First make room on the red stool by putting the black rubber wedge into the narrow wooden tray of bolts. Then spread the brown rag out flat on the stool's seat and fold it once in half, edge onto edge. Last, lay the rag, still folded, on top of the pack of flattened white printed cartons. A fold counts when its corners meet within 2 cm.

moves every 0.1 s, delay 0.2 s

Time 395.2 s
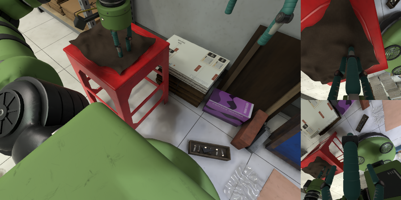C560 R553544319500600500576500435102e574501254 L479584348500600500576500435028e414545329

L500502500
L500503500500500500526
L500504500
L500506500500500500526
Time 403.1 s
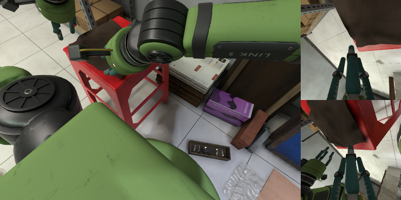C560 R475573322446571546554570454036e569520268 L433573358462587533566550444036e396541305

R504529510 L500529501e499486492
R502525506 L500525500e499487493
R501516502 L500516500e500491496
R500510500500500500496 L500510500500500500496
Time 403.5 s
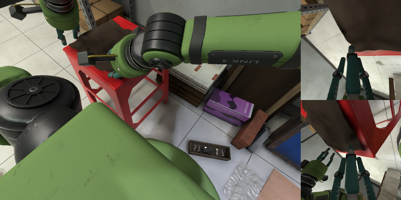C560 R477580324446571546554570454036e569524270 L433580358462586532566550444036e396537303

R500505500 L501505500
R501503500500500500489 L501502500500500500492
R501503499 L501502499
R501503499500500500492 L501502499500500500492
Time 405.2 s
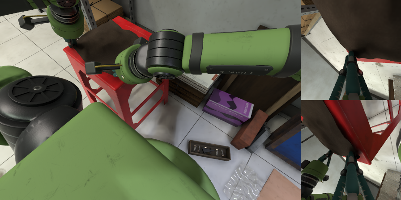C560 R478584324446571546554571454002e570525270 L435584357462586533566551444005e396536303

R497496504
R498505502
R499509501
R500508500500500500496
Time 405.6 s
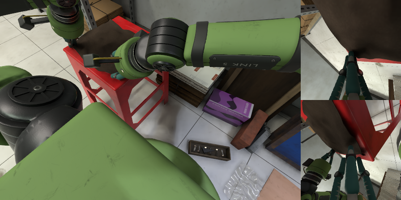C560 R477581325446571546554571454036e570524270 L435584357462586533566551444005e396536303

R500505500
R501503499500500500493
R501503499
R501503499500500500494
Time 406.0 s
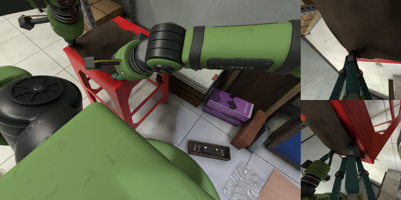C560 R477583325446571546554571454032e570525271 L435584357462586533566551444005e396536303

R501503499
R501502499500500500494
R501503499
R501503500500500500494
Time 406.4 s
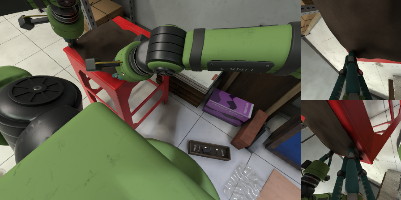C560 R478583325446570546554571455021e570526271 L435584357462586533566551444005e396536303

R501503500
R501503500500500500493
R501503499
R501503499
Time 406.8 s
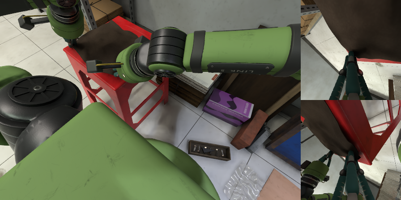C560 R478584325446570546554571455005e570526271 L435584357462586533566551444005e396536303

hold
hold
hold
R504492506 L505493505505500495500
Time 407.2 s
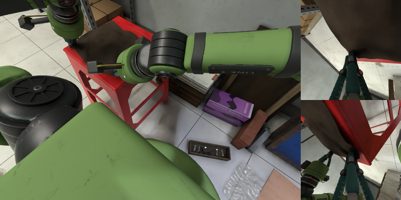C560 R478584325446570546554571455004e571526270 L435584357462586533566551444005e396536303

R509481512 L510483511511500489500
R514467520 L516470518517500485500
R518459525 L519461523520500483500
R521457529 L523458527520500483500
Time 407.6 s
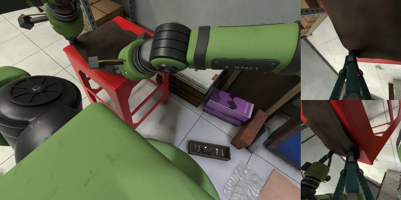C560 R480581326446571546554571454004e571525270 L437582359467586538569550447005e396536302

R523459533 L525459530520500483500
R524466534 L527466532516500486500
R524475535 L528475533512500490500e511510528
R524490535 L528489533503500498500
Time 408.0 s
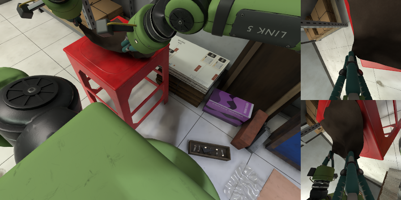C560 R486568336446571546554571454004e574524269 L444569367482581556578546458004e395537300

R523503534 L528503532495500505500
R522518531 L526518530488500511500
R520528528 L523529526484500514500
R516535522 L518536520482500516500
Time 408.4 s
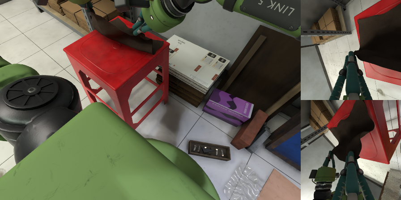C560 R495566348446571545554571454004e573530271 L453566379483581557578546458004e403542318

R511537517 L514538514482500515500
R507528510 L509528508487500511500
L504516504
L501506501497500503500
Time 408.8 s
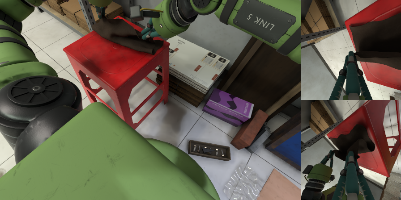C560 R499575354446571546554571455004e573537272 L458576384471586542571549450005e414548329

hold
hold
L500500500
hold
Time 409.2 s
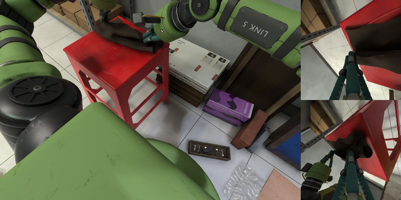C560 R500578354446571546554571455004e573539273 L459579385467586538569549448005e418551333

R501494501499500503500 L502493502501500499500
R503484503498500508500e501502501 L504483504502500498500e503493502
R505474505496501514500e504502499 L507473507504500497500e504487503
R509464507495501518500e506508498 L511463511508500493500e503485504
R512457511494502522500 L515456516513500489500
